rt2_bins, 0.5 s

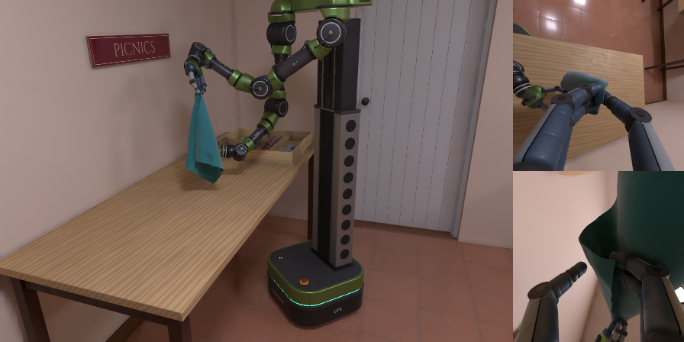R 626 -44 204, 85 47 22, -49 87 1, 32, tips 0 -25 146, 12 24 146, -12 24 146. L 611 4 486, 1 58 -82, 74 55 39, 0, tips 0 6 146, 12 -1 146, -12 -5 148. Base. Camera 1088 1643 726, -38 -86 -34, -91 42 -3

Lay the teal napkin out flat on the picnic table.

0 128 128 128 128 128 128 211 128 133 129 128 124 128 128 125 129 128 128 128 128 128 128 255 128 128 128 128 128 128 128 128 128 128 128 128
